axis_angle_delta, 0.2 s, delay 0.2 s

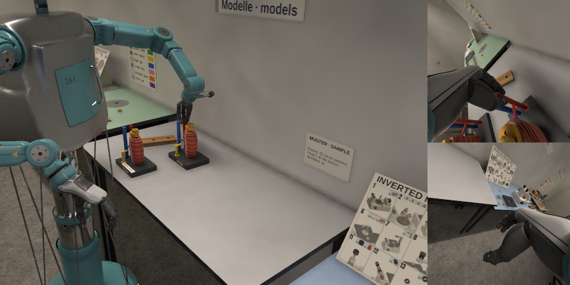R 367 -370 176, 1 0 -100, 100 0 1, 65, tips 15 7 125, 21 87 126, 4 87 125. L 347 407 169, -3 -1 -100, 74 -67 -2, 6, tips 15 -36 124, 21 -57 125, 5 -57 126. Base. Camera 851 -1048 750, -22 89 -41, 97 25 0

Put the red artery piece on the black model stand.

right gripper: 6.5; thumb: 0.0 0.1 0.0; index: 0.0 -0.1 0.0; middle: 0.0 0.0 0.0
left position: 0.0 0.0 -0.5; rotation: 0.01 0.00 -1.00 0.5; gripper: 0.0; thumb: 0.0 -0.7 -0.2; index: 0.0 0.4 -0.2; middle: 0.0 0.5 -0.3
base: 0.0 0.0 0.0
